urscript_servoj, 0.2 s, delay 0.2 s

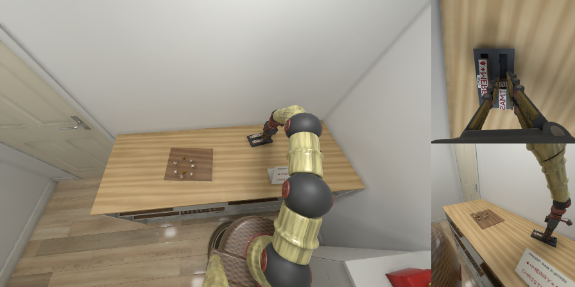R joints -1 50 27 58 4 41 -125, 779 22 897, 7 5 -100, -84 -54 -9, 19. Torso joints 355. Base. Camera 50 211 1834, 53 14 -84, 26 -96 0
servoj([-0.0098, 0.8757, 0.4671, 1.0087, 0.0740, 0.7132, -2.1872])
rq_move(218)
set_torso([0.355])
set_base([0.000, 0.000, 0.0000])

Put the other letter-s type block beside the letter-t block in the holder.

servoj([-0.0221, 0.8719, 0.4685, 1.0159, 0.0622, 0.7202, -2.1652])
rq_move(229)
set_base([0.000, 0.000, -0.0001])
